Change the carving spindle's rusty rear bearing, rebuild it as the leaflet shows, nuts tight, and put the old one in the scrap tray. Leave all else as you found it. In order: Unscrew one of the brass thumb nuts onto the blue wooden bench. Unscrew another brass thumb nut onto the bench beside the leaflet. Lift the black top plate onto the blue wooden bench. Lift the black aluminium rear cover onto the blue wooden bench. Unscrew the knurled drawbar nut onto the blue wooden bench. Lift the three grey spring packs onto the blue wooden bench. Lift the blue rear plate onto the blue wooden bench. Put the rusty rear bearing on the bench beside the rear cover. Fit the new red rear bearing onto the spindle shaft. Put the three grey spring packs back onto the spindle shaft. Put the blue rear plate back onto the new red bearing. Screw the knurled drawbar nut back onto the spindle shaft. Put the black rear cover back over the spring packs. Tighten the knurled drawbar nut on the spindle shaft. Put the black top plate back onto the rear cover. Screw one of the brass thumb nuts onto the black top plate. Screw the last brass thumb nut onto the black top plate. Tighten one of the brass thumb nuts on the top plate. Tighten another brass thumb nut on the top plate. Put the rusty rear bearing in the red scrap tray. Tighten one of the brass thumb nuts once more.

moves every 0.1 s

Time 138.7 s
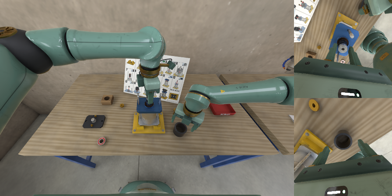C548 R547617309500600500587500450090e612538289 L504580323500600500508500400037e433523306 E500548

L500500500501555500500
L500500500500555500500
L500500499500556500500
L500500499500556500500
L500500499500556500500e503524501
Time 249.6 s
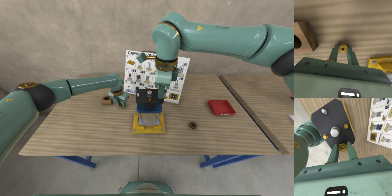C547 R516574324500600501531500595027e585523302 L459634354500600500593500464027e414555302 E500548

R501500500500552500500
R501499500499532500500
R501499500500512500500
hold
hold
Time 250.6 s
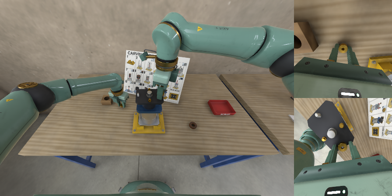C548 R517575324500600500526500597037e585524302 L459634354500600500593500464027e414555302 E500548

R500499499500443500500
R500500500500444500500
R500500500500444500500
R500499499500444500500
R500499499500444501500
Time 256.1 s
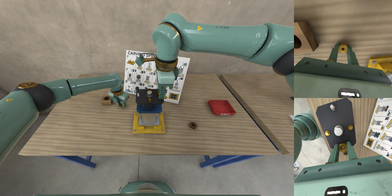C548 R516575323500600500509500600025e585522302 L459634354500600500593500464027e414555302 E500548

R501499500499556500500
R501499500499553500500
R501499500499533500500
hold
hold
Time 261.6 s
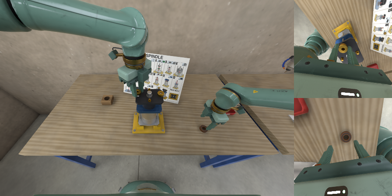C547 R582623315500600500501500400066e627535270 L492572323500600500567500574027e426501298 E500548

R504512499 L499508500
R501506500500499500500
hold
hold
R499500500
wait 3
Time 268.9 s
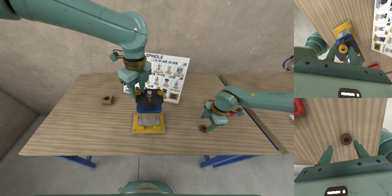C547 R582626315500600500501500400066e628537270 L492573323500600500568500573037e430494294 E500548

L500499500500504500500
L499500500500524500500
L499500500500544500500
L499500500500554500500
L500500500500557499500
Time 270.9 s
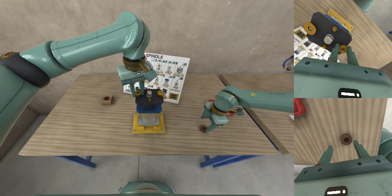C548 R582626315500600500501500400066e628537270 L492573323500600500404500472025e423536306 E500548

L500500498500556500500e505518501
L500500498500556500500e502507500
L500500498499555500500e500501500
L499500498499556500500e499500500
L499500498500556500500e499499500
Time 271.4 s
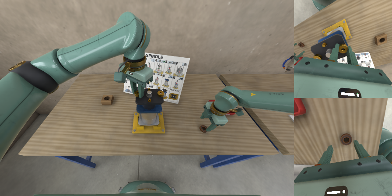C548 R582626315500600500501500400066e628537270 L492573323500600500428500569025e424541306 E500548

L499500498500556500500e499499500
L499500499499555500500e500499500
L499500499499556500500
L499500499500552500500
L499500499500532500500
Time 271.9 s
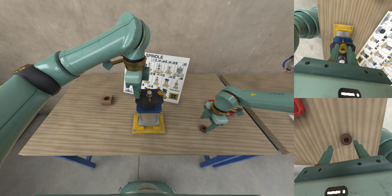C548 R582626315500600500501500400066e628537270 L492573323500600500522500598025e425544306 E500548

L499500499500511500500
hold
hold
L499500499500499500512
L499500499500495500500
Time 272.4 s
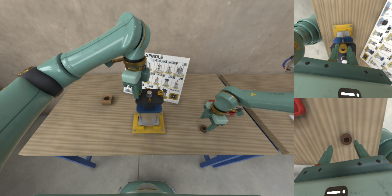C548 R582626315500600500501500400066e628537270 L492574323500600500532500595027e426545306 E500548

L499500499500476500500
L500500499500456500500
L500499500500446500500
L500499500500444500500
L499499499500444500500
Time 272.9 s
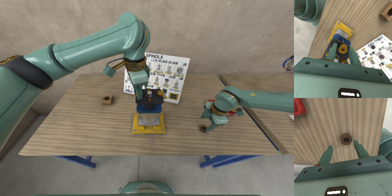C548 R582626315500600500501500400066e628537270 L492574323500600500457500591037e423535306 E500548

L500499499500445500500
L500499499500445500500
L500499500500444500500e498482497
L500499500500445500500
L500499500500444500500
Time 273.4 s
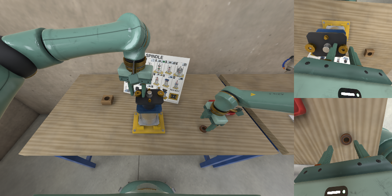C548 R582626315500600500501500400066e628537270 L492574323500600500400500508037e422524305 E500548

L500499499500445500500
L500499499500445500500
L500499499500445500500
L500499499500445500500
L500499499500444500500
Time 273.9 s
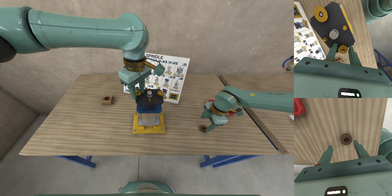C548 R582626315500600500501500400066e628537270 L492574323500600500443500418037e423512302 E500548

L500499499500445500500
L500500500500444500500
L499500500500444500500e509475490
L500499499500445500500
L500498499500445500500
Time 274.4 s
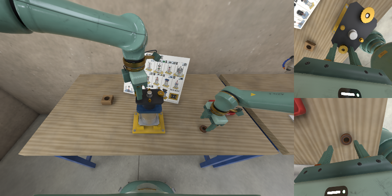C548 R582626315500600500501500400066e628537270 L492574323500600500542500409037e427500297 E500548

L500499499500445500500e509484492
L500499500500444500500e506492496
L500499500500444500500e502498499
L500499500500444500500e499502501
L500500499500445500500e498502501
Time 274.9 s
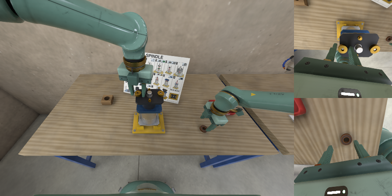C548 R582626315500600500501500400066e628537270 L492574323500600500600500491037e429495295 E500548

L499500499500444500500e498502501
L499500499500444500500e500498499
L500500499500448500500e502498499
L500499499500468500500
L500499500500488500463
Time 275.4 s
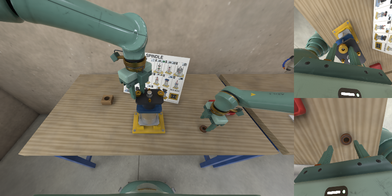C548 R582626315500600500501500400066e628537270 L492574323500600500569500572037e429495295 E500548

hold
L500500499500504500500
L500500499500524499500
L500500499500544500500
L500500499500554500500
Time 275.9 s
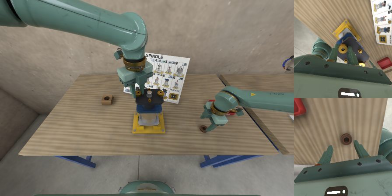C548 R582626315500600500501500400066e628537270 L492574323500600500588500547027e427498296 E500548

L500500499500556499500
L500500499500556499500
L500500499500557500500
L500500499500556500500
L500500499500556499500
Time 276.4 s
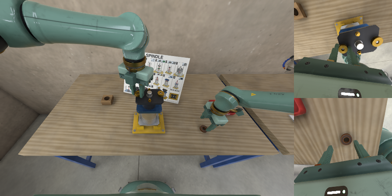C548 R582626315500600500501500400066e628537270 L492574323500600500585501447027e423511301 E500548

L500500499499556499500
L500500499499556500500
L500500499500556500500
L500500499500556499500
L500500499500556499500
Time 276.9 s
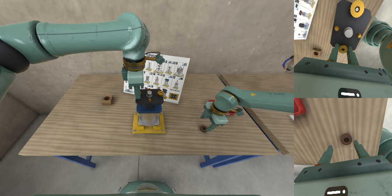C548 R582626315500600500501500400066e628537270 L492574323500600500497500400027e421522304 E500548

L500500499500556500500
L500500499500556500500e503525504
L500500499500556500500
L500500499500556500500
L500500499500556500500
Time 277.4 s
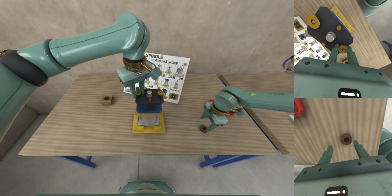C548 R582626315500600500501500400066e628537270 L492574323500600500412500453027e423534306 E500548

L500500499500556500500e506524501
L500500499500556500500e505518501
L500500499500555500500e502507500
L500501499499556500500e500501500
L500501499499556500500e499500500
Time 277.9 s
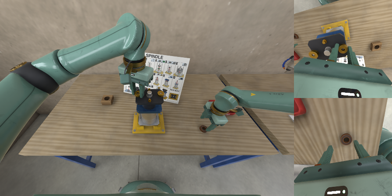C547 R582626315500600500501500400066e628537270 L492574323500600500415500553027e425541307 E500548

L499501499500556500500e499500500
R500499500 L499501499500556500500e499500500
L499501499500556500500e499501500
L499501499499555500500
L499501499499552500500
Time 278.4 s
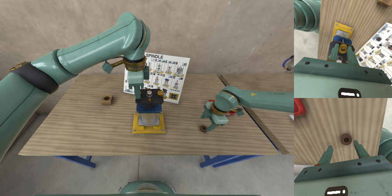C548 R582626315500600500501500400066e628537270 L492574323500600500503500600027e425542306 E500548

L499501499500532500500
L500501499500512500500
hold
hold
L499501499500499500510
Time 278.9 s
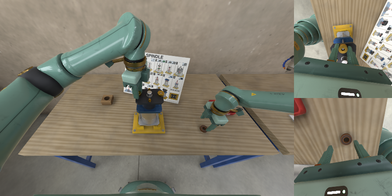C548 R582625315500600500501500400066e628537270 L492574323500600500532500595027e426545306 E500548

L499501499500495500500
L500500499500476500500
L500499500500456500500
L500499500500446500500
L500499499500444500500
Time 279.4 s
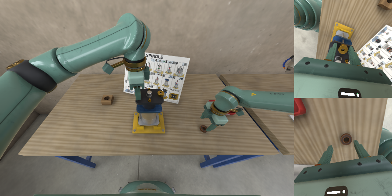C548 R582625315500600500501500400066e628537270 L492574323499600500478500598037e424538306 E500548

L500499499500444500500
L500499500500444500500e496482498
L500499500500445500500
L500499499500445500500
L499499499501445500500
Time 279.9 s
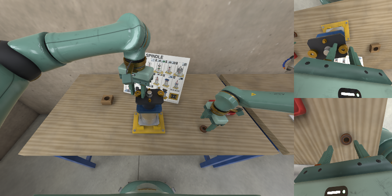C548 R582626315500600500501500400066e628537270 L492574323500600500404500529037e422527305 E500548

L499499499501445500500
L500499500500444500500
L500499500500445500500
L500499499500444500500
L500499499500444500500
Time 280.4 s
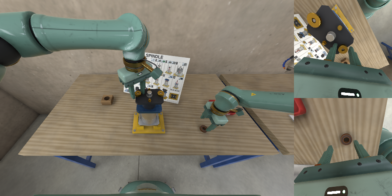C548 R582626315500600500501500400066e628537270 L492574323500600500426500432037e422515302 E500548

L500499499500444500500
L500499499500445500500
L500499499500445500500
L500499500500444500500
L500499500500444500500e510476490
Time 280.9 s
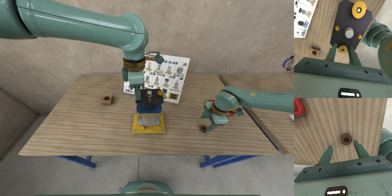C548 R582626315500600500501500400066e628537270 L492574323500600500522500403037e425503299 E500548

L500499499500445500500
L500499499500445500500e507484492
L500500499500445500500e506490495
L500499500500444500500e503495497
L500499500500444500500e500499499
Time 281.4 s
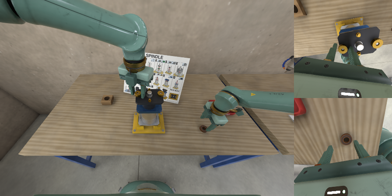C548 R582626315500600500501500400066e628537270 L492574323500600500596500471037e429495295 E500548

L500499499500445500500e500500500
L500499499500445500500e500501501
L500500499500444500500e499500500
L499500500500448500500e499500500
L499500500500468500500
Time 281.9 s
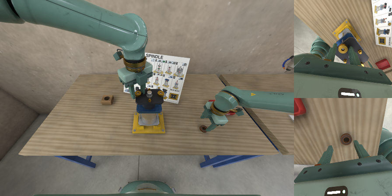C548 R582626315500600500501500400066e628537270 L492574323500600500575500566037e429495295 E500548

L500500499500488500463
hold
L500499499500504500500
L500499499500524500500
L500499499500545500500
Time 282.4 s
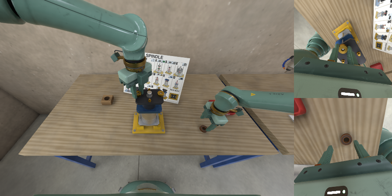C548 R582626315500600500501500400066e628537270 L492574323500600500577500563025e429497295 E500548

L500499499500554499500
L500499499500556499500
L500499499500556499500
L500499499500556499500
L500500499500556499500
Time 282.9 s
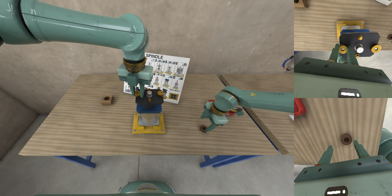C548 R582626315500600500501500400066e628537270 L492574323500600500594500466025e423509300 E500548

L500500499500556500500
L500500499500555500500
L500500499499555500500
L500500499499556500500
L500500499500556500500e498525505
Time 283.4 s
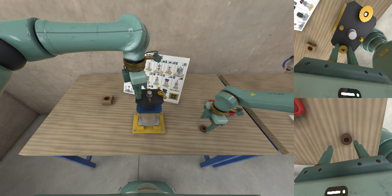C548 R582626315500600500501500400066e628537270 L492574323500600500518500402025e422520304 E500548

L500500499500556499500
L500500499499556499500
L500500499500556500500
L500500499500556500500e504524503
L500500499500556500500
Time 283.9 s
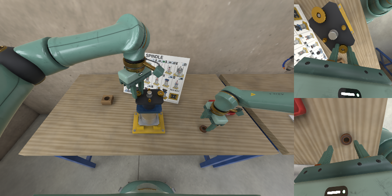C548 R582626315500600500501500400066e628537270 L492574323500600500423500436025e422533306 E500548

L500500499500555500500
L500500499500556500500
L500500499500556500500e503514501
L500500499500556500500e501508500
L500500499500556500500e501504500
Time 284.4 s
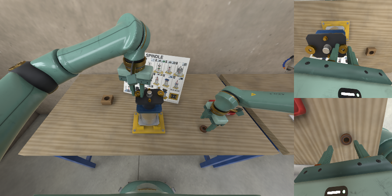C548 R582626315500600500501500400066e628537270 L492574323500600500406500534025e424541306 E500548

L500500499500555500500e500502500
L500500499500556500500e499500500
L500500499499556500500e499500500
L500500499499556500500e500500500
L500500499499556500500
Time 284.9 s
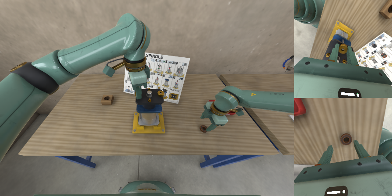C548 R582626315500600500501500400066e628537270 L492574323500600501483499598025e425541306 E500548

L500500499499552500500
L500500499500532500500
L500500499500512500500
hold
hold
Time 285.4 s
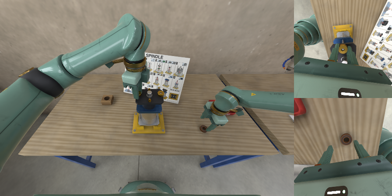C548 R582626315500600500501500400066e628537270 L492574323500600501532500595025e426545306 E500548

L500500499499499500512
L500500499499495500500
L500500499500476500500
L499499500500456500500
L499499500500446500500
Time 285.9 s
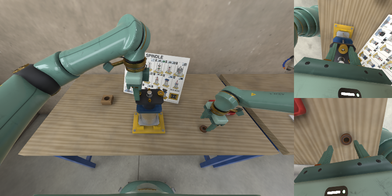C548 R582626315500600500501500400066e628537270 L492574323500600500498500600037e424541306 E500548

L500499500500445500500
L500499499500445500500
L500499499500445500500e496481498
L500499499501444500500
L500499500501444500500
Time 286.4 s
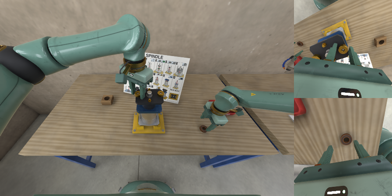C548 R582626315500600500501500400066e628537270 L492575323500600500412500548037e422530306 E500548

L500499500500445500500
L500499499500445500500
L499499499500444500500
L500499499500445500500
L500499500500445500500
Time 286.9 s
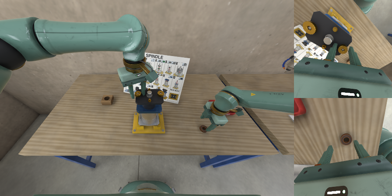C548 R582626315500600500501500400066e628537270 L492575323500600500414500449037e422518303 E500548

L500499500500444500500
L500499499500444500500
L500499499500444500500
L500499499500445500500
L500499500500445500500
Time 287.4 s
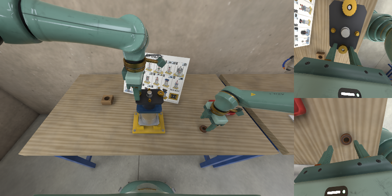C548 R582626315500600500501500400066e628537270 L492575323500600500502500400037e424506300 E500548

L500499499500445500500
L500499499500445500500
L500499499500444500500
L500500500500445500500e507487493
L499499500500445500500e502496498
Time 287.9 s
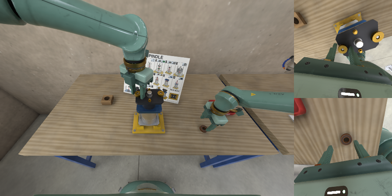C547 R582626315500600500501500400066e628537270 L492574323500600500587500451037e429496295 E500548

L499499499500445500500e499500500
L500499499500444500500e498502501
L500500499500444500500e500500500
L500500500500444500500e500497498
L500500499500448500500
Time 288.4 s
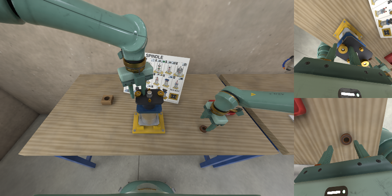C548 R582626315500600500501500400066e628537270 L492575323500600500591500541037e429495295 E500548

L500499499500467500500
L500499500500488500463
hold
L500500500500504500500
L500500500500524500500
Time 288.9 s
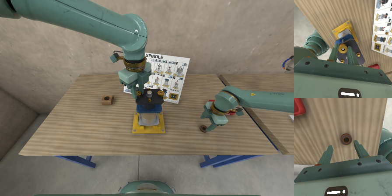C547 R583626315500600500501500400066e628537270 L492574323500600500569500572027e431493294 E500548

L500500500500545500500
L500500500500555500500
L500500500500556499500
L500500500500556499500
L500500500500556499500
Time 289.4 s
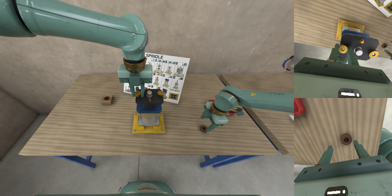C548 R582626315500600500501500400066e628537270 L492574323500600500599500487027e425504299 E500548

L500500500500556499500
L500500500500556499500
L500500500500556499500
L501500500500556499500
L501500500500556499500
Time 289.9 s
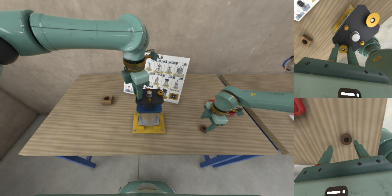C548 R583626315500600500501500400066e628537270 L492574323500600500537500407027e422516303 E500548

L501500499500555500500
L501500499500556500500
L501500499499557500500
L500500499499556500500e501526504
L500500499500555500500
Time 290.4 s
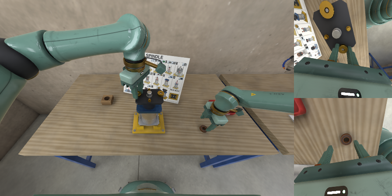C548 R582626315500600500501500400066e628537270 L492574323500600500439500421025e422528305 E500548

L500500499500556499500
L500500499500556499500
L500500499500555500500e505523502
L500500499500552500500
L500500499500535500500
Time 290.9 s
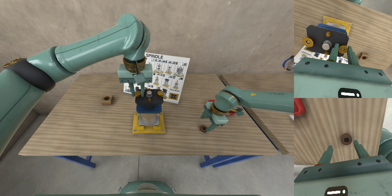C548 R582626315500600500501500400066e628537270 L492574323500600500400500508028e424539306 E500548

L500500499500515500500
L500500499500505500500
hold
hold
L500500499500507500500
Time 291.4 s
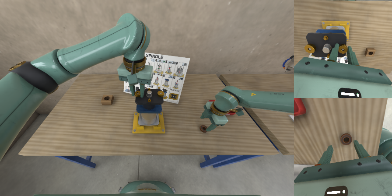C548 R583626315500600500501500400066e628537270 L492574323500600500402500522026e424541306 E500548

L500500499500513500500e499499500
L500500500500512500500
L500500500500506500500
L500500499500502500500
hold
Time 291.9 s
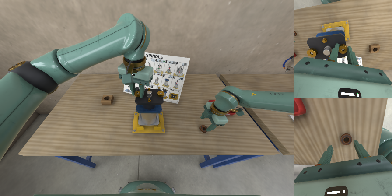C548 R582625315500600500501500400066e628537270 L492574323500600500407500537026e424541306 E500548

hold
R501507495 L500500499500500500512
R502514491
R502518491
R502518495 L501499500500497500500
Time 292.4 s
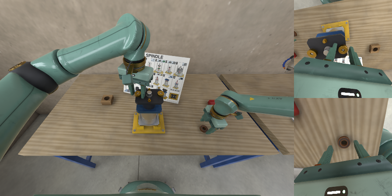C547 R583631312500600500501500400066e628539269 L492574323500600500407500537038e424541306 E500548

R500514498 L505498500500488500500
R500507499500500500460 L509496500500477500500
R500502500500500500460 L512495499500471500500
R500500500500500500460 L515494498500468500500
R501500499501500500490 L518493497500468499500
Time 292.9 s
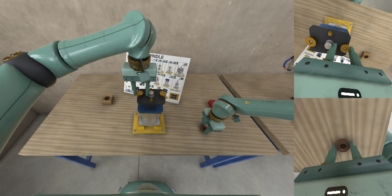C548 R584635312500600500502500400040e628541270 L496573323499600500400499497039e428534307 E500548

R502500499501501500490 L519493497500468499500
R501500499500501500490 L519494497500468499500
L518494498500467499500
L518494499500467499500
L518494500500467499500e514488499
